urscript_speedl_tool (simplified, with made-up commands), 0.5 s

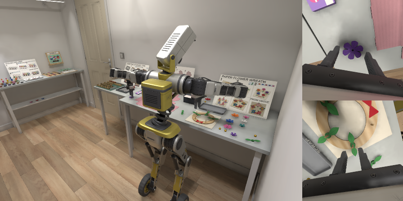R 351 590 1176, 0 100 0, -85 0 -53, 30. L -239 641 1609, 0 100 0, 35 0 -94, 66. Base. Camera 672, -2 40 91, 100 4 0

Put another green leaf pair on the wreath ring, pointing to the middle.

right: speedl(in_tool([0.000, 0.000, 0.000, 0.00, 0.00, 0.00]), a=5)
right: rq_move(186)
left: speedl(in_tool([0.001, 0.000, 0.026, 0.00, 0.00, -0.01]), a=5)
left: rq_move(102)
set_base([0.000, 0.000, 0.000])
